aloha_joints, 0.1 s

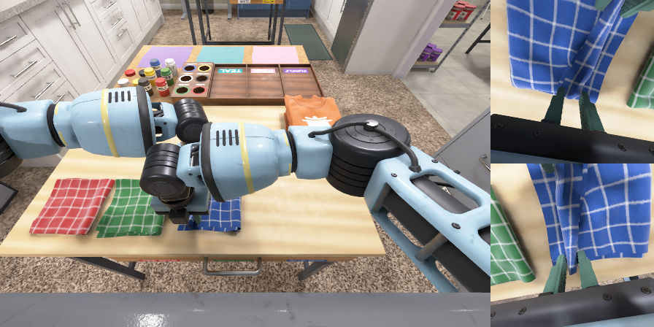R joints 109 -9 -98 85 80 -83 95, 391 134 792, 0 0 -100, 0 -100 0, 20. L joints 116 27 -104 94 85 -75 -112, 516 114 791, 0 0 -100, 0 100 0, 24. Torso joints 378. Base. Head 0 53. Camera 199 0 1271, 60 0 -80, 0 -100 0
[2.018, 0.470, -1.813, 1.645, 1.491, -1.310, -1.953, 0.22, 1.895, -0.152, -1.713, 1.483, 1.394, -1.440, 1.662, 0.18, 0.378, 0.000, 0.000, 0.000, 0.000, 0.921]

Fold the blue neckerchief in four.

[2.030, 0.468, -1.802, 1.655, 1.501, -1.325, -1.945, 0.22, 1.908, -0.140, -1.699, 1.504, 1.402, -1.455, 1.668, 0.22, 0.378, 0.000, 0.000, 0.000, 0.000, 0.921]
